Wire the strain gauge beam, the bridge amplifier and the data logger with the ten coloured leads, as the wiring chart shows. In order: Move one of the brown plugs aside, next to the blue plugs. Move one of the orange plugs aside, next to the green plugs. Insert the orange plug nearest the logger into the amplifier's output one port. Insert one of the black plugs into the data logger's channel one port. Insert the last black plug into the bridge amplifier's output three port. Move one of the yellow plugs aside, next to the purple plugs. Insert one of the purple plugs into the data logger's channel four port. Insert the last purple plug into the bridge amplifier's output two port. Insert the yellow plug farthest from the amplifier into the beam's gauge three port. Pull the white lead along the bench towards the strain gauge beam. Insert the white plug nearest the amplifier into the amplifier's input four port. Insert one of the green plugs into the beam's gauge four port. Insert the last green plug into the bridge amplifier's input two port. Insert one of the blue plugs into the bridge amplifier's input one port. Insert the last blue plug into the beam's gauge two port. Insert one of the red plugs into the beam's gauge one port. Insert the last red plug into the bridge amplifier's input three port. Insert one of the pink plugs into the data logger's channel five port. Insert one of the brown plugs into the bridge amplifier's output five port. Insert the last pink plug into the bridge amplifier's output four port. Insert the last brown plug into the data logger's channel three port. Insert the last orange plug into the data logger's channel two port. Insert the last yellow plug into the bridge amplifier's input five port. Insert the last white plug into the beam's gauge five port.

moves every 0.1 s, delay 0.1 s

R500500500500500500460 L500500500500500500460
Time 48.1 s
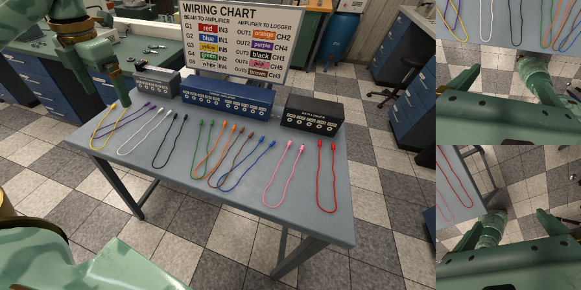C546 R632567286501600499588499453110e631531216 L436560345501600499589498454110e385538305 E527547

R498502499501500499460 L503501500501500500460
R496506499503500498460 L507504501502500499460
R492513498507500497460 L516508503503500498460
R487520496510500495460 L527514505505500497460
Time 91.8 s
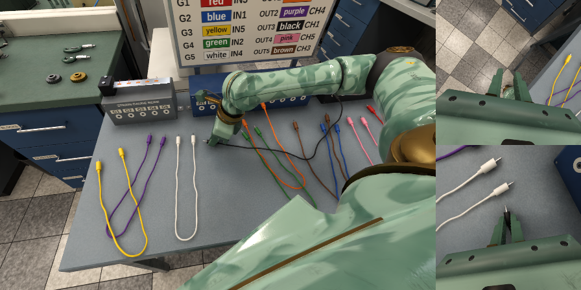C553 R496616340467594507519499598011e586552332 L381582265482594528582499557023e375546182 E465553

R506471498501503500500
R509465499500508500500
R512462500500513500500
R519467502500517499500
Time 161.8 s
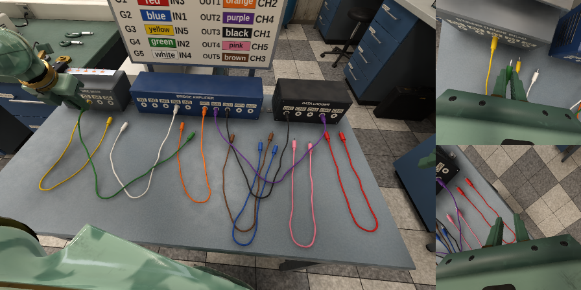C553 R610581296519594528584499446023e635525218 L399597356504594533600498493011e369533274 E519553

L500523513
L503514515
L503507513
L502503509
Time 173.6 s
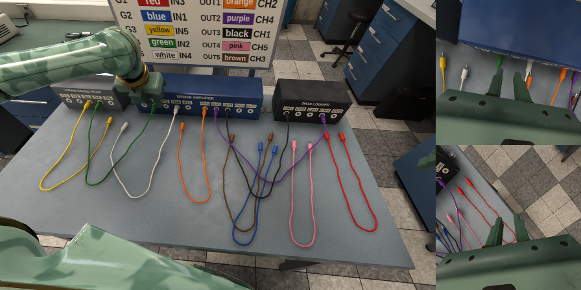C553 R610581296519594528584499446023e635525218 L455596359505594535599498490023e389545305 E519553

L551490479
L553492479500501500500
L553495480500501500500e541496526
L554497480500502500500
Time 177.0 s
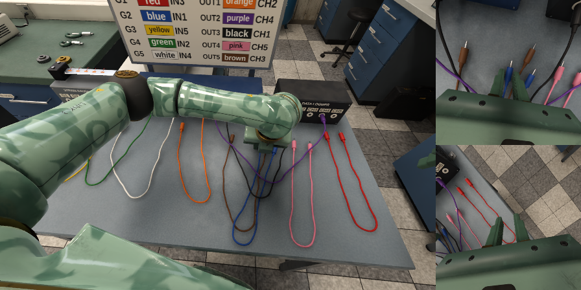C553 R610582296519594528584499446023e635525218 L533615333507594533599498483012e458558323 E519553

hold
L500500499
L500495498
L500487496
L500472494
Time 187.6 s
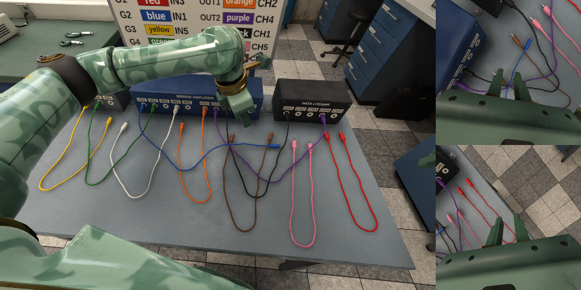C553 R610581296519594528584499446023e635525218 L521594340533594505521498402023e432551325 E519553

L537507490500515499500
L531505491500513499500
L522503493501510500500
L514502495501506500500
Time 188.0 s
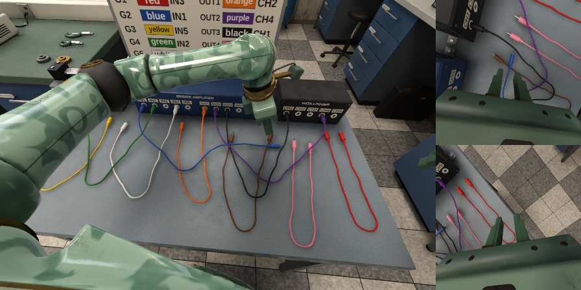C553 R610581296519594528584499446023e634525218 L536597336534594498500498400023e447554325 E519553

L507501498500503499500
L502500499
hold
hold
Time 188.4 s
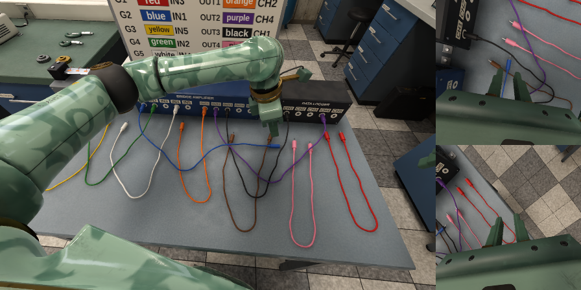C553 R610581296519594528584499446023e635525218 L539598335534594496495498400023e451555324 E519553

hold
L502504499500499503500
L504511498501498505500
L506522497501498507500
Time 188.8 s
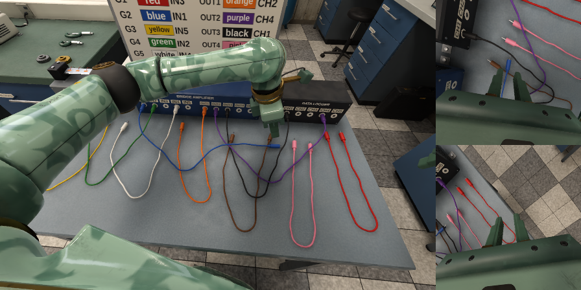C553 R610581296519594528584499446023e635525218 L540599335532595497496498400023e452555324 E519553

L507530496500497508500
L506530497500498506500
L505524499
L503517499
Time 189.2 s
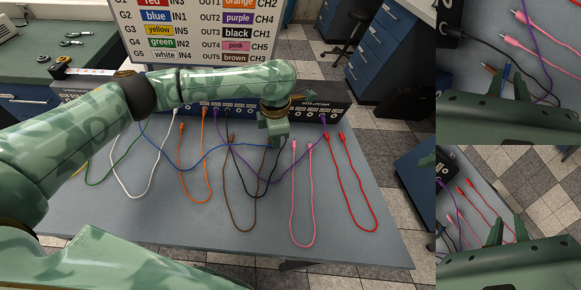C553 R610581296519594528584499446023e634525218 L542611334523597498499498400023e459558322 E519553

L502510499
L501505499
hold
hold
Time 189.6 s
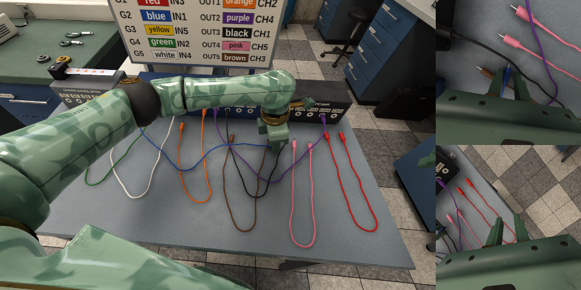C553 R610581296519594528584499446023e635525218 L543615334523597498499498400023e461561321 E519553

L499499500500500500477
hold
hold
hold
hold
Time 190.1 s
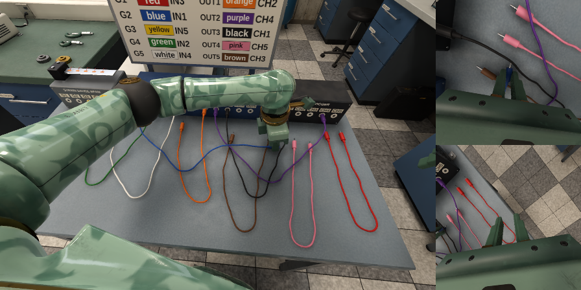C553 R610581296519594528584499446023e635525218 L543615334523597498499498400012e461561321 E519553

L499495500
L497488500
L495476500
L493467499
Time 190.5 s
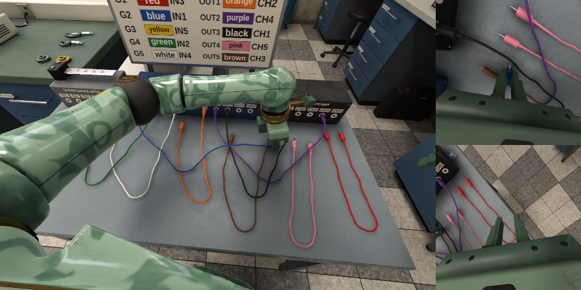C553 R610581296519594528584499446023e635525218 L543612334523597498499498400012e460560322 E519553

L492462499
L492462500
L493466500
L494474500
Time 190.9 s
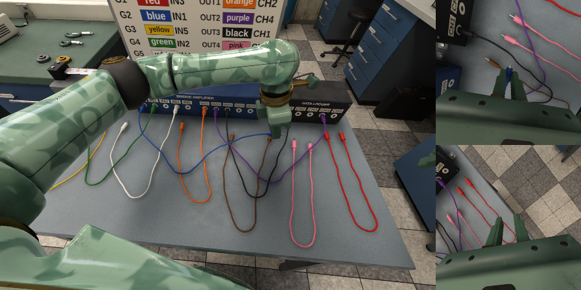C553 R610581296519594528584499446023e635525218 L540598334523597498499499400012e457551325 E519553

L496483500
L497490500
L498495500
hold
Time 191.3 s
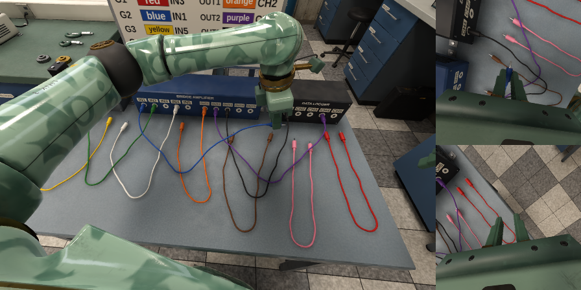C553 R610581296519594528584499446023e635525218 L538590334523597498499498400012e455546326 E519553

hold
L500500499
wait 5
L494499498500498500500
L486498497500496500500
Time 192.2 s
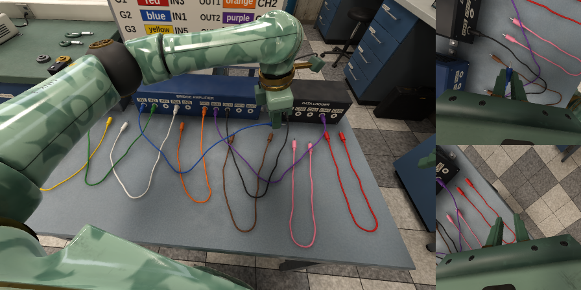C553 R610581296519594528584499446023e635525218 L538589334523597498499498400012e455546326 E519553

L472496498500494500500
L461495499500491500500
L452495499500488500500
L447496499499487500500
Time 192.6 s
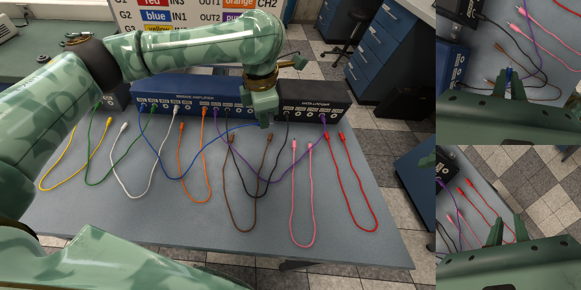C553 R610581296519594528584499446023e635525218 L527588333524597501509499400012e444545327 E519553

L443495499499487500500
L443495500500486500500
L443495501500486500500
L443496501499486500500
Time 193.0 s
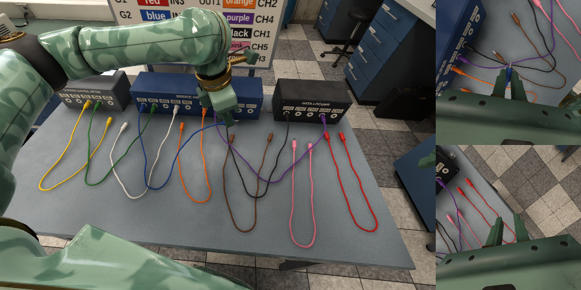C553 R610581296519594528584499446023e635525218 L507586332524597505526499403012e420542323 E519553

L444497502499486500500
L444497503500486500500
L444497504500486500500
L444497504500486500500
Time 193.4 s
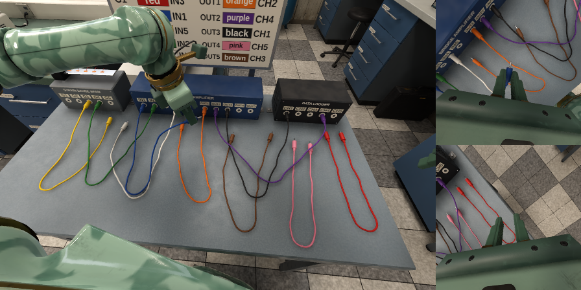C553 R610581296519594528584499446023e635525218 L480585333523597510547498412012e398540313 E519553

L444498506500486501500
L445499507500486501500
L443500509500486500500
L442500509501486500500
